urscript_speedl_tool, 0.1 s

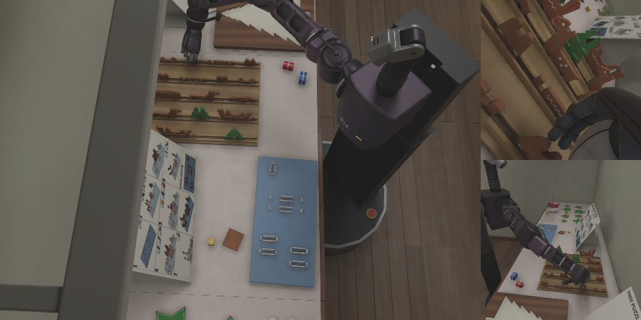R -169 1428 969, -28 96 1, -2 0 -100, 19, tips 13 24 105, 20 55 106, 5 55 105, -8 34 55, -18 33 50. Base. Camera 1485, 0 93 37, 100 0 0

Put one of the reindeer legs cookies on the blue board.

speedl(in_tool([0.005, 0.004, 0.054, 0.00, 0.00, 0.00]), a=5)
rq_move(196)
set_thumb([0.000, 0.000, 0.000])
set_index([0.000, 0.000, 0.000])
set_middle([0.000, 0.000, 0.000])
set_ring([0.000, 0.000, 0.000])
set_little([0.000, 0.000, 0.000])
set_base([0.000, 0.000, 0.00])
